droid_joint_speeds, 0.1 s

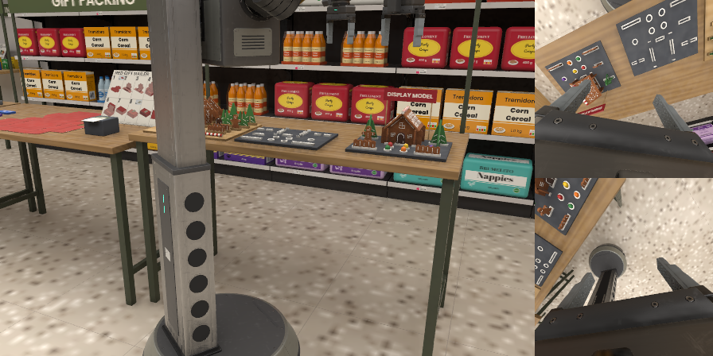R joints -30 141 34 125 -57 29 162, 424 -340 1248, 0 0 -100, 0 -100 0, 110. L joints 116 10 -105 81 -84 27 160, 563 104 1241, 0 0 -100, 0 100 0, 110. Torso joints 884. Base. Camera -577 -1327 1285, 48 82 -31, 86 -50 0

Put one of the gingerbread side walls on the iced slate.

[0.00, -0.01, -0.01, 0.00, 0.00, 0.00, -0.01, 0.00, 0.00, -0.01, 0.00, -0.01, 0.00, 0.00, 0.00, 0.00, 0.000, 0.000, 0.000, 0.53]
